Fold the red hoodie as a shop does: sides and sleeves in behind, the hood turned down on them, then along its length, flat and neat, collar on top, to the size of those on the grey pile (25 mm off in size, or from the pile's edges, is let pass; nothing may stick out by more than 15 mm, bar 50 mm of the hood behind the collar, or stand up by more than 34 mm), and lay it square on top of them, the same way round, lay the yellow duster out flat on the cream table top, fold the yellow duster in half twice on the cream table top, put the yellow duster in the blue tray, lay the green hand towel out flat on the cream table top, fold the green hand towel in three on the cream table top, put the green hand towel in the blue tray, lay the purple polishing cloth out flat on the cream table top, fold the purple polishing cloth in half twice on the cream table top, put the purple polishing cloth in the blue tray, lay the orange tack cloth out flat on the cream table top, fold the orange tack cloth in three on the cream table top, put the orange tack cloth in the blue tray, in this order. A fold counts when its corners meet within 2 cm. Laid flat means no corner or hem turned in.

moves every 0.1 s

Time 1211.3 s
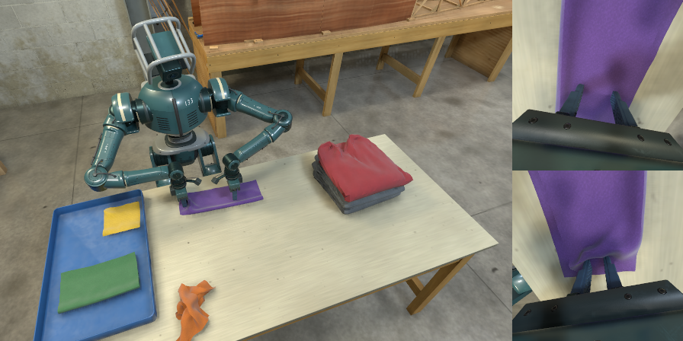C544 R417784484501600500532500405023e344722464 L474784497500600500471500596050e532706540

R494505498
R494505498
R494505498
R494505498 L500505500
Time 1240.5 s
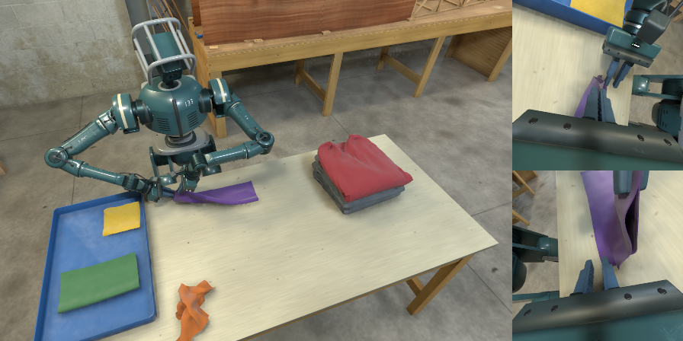C544 R404782496573564525524510403016e295718490 L415761483449586505474479594003e510717515

L499492504
L498494506
L497496507
L497496508
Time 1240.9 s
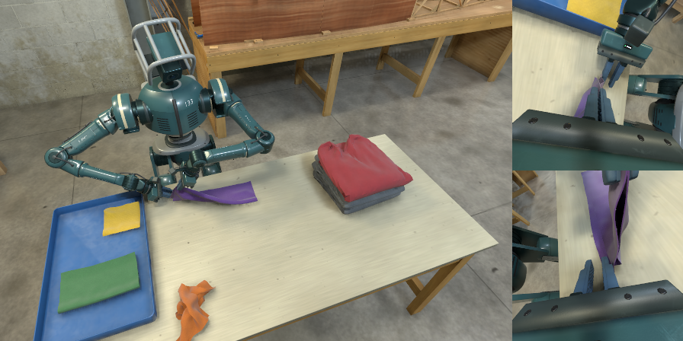C544 R404782496573564525524510403016e295718490 L414759485449586505474479594003e510716515

L497496508
L497497508
L497497507
L499498504
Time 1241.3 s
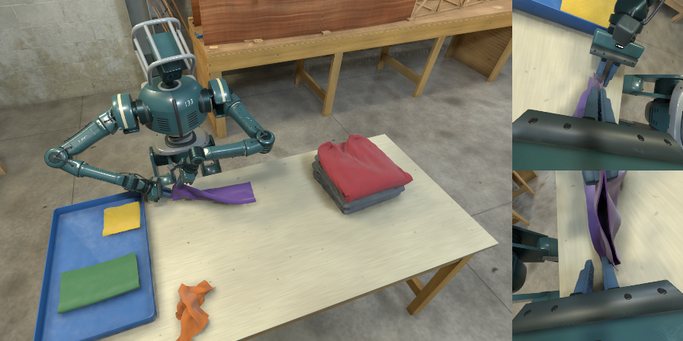C544 R404782496573564525524510403016e295718490 L413757489449586505474479594003e510715515

hold
L500500501
hold
hold
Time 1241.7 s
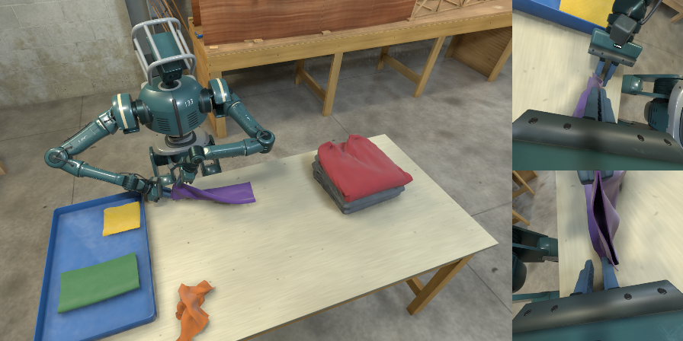C544 R404782496573564525524510403016e295718490 L413757490449586505474479594003e510715515

hold
R499499501
R499496502
R499495501
R497495500
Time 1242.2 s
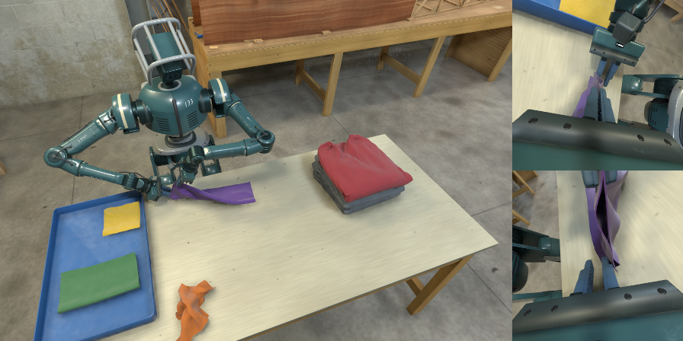C544 R404781497573564525523510403016e295717491 L413757490449586505474479594003e510715515

R494495499
R490494498
R488494497
R488494497
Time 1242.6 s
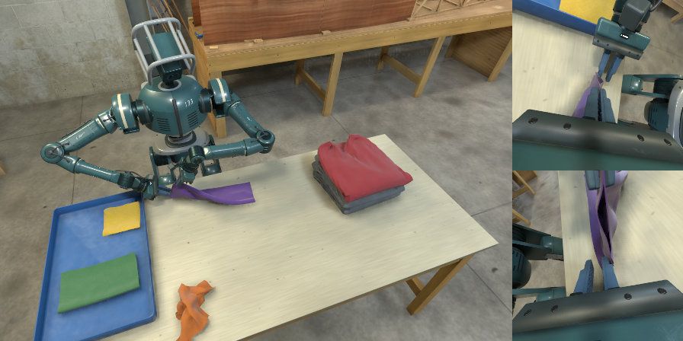C544 R400779496573564524523510403016e292714493 L413757490449586505474479594003e510715515

R488494497501500500500
R489494497
R490494496 L500500501500500499500
R492493494 L500500503500500497500
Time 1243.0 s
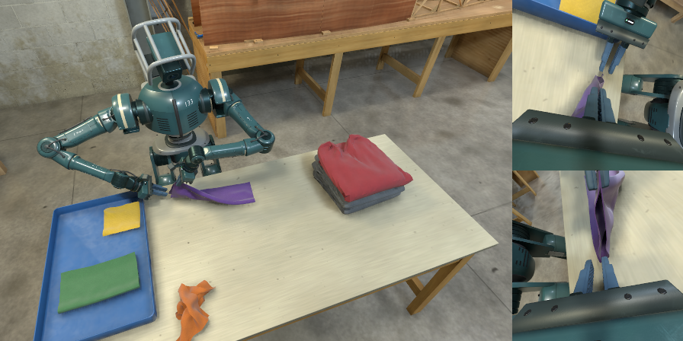C544 R395776494573564525523511403016e288709497 L413757490449586505474479594003e510715515

R492492493 L500500504500499496500
R492492493 L500500504501499497500
R493492494 L500500504501499497500
R494493494 L500500503500499497500
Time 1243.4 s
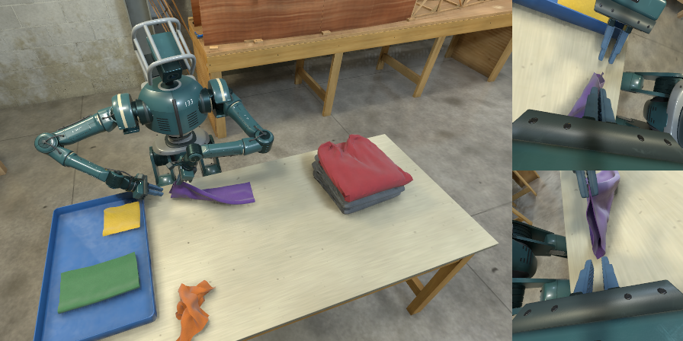C544 R391772491573564525523511403016e286706499 L413757492454589505472480594003e509714513

R496496496 L500500502500500498500
hold
R500500500
hold
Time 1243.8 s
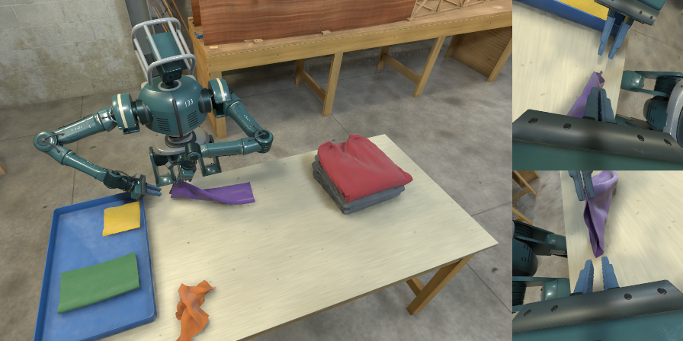C544 R390771490573564525523511403016e286705500 L413757492456590505471480594003e509713513

R501501501
R503503505 L502500499
R506505509 L504500498
R507506511
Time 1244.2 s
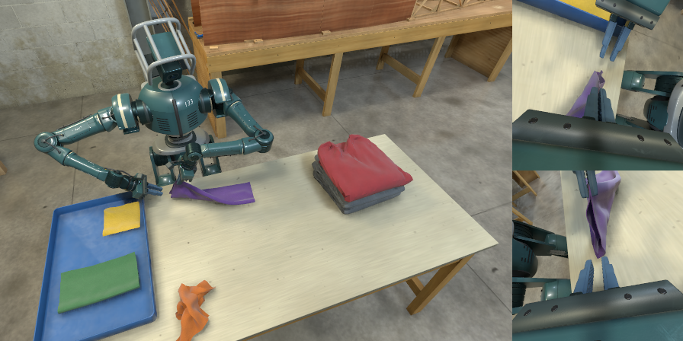C544 R392772492573564525523511403016e287706499 L414757492456590505471480594003e509713513

R507506511
R507507511
R507507510
R507506511
